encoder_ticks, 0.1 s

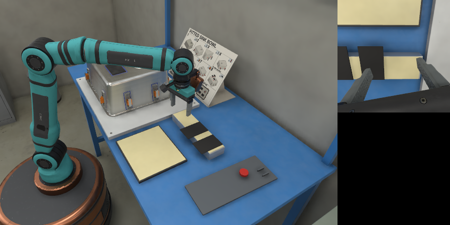R joints 49 9 86 1 85 -47, 521 -519 118, 0 1 -100, 2 100 1, 85. Base. Camera -126 -1105 794, 55 56 -63, 71 -70 0
2601,2155,3024,2054,3015,1508,85,0,0,2048

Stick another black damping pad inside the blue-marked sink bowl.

2623,2199,3003,2049,2986,1594,85,0,0,2048
